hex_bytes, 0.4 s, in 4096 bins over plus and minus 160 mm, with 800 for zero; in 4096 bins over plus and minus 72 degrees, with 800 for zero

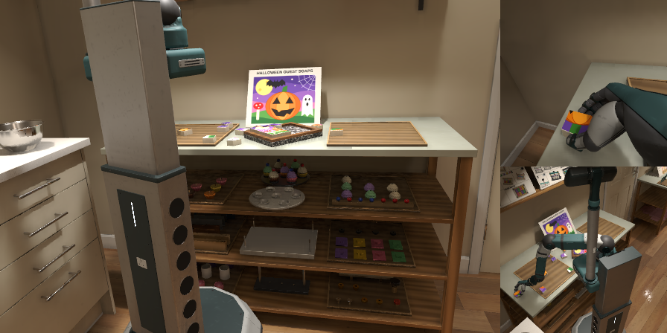R -579 380 1829, -65 75 15, 29 6 95, 40, tips 15 18 125, 21 73 125, 4 74 126. Base. Camera 402, -2 31 95, 100 6 0

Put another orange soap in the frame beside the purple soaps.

800800800800800800BFF8008607EB8007F77FC8017E97F6800800800
